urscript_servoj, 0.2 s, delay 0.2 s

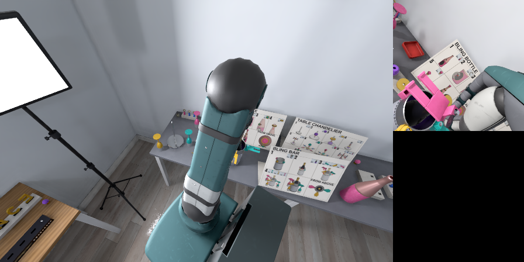R joints 82 12 133 -3 -17, 128 -452 376, -17 -7 -98, 37 -93 0, 5, tips 15 32 124, 16 59 125, 7 45 63. Torso joints 804. Base. Head -52 49. Camera -10 112 993, 41 -52 -75, -78 -62 0
servoj([1.4320, 0.2091, 2.3172, -0.0514, -0.2993])
rq_move(242)
set_thumb([0.015, 0.032, 0.124])
set_index([0.016, 0.059, 0.125])
set_middle([0.007, 0.045, 0.063])
set_torso([0.804])
set_base([0.000, 0.000, 0.0000])
set_head([-0.8995, 0.8499])

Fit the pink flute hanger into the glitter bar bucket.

servoj([1.4350, 0.2079, 2.3169, -0.0499, -0.3009])
rq_move(255)
set_thumb([0.017, 0.050, 0.118])
set_index([0.019, 0.042, 0.119])
set_base([0.074, -0.002, -0.0620])
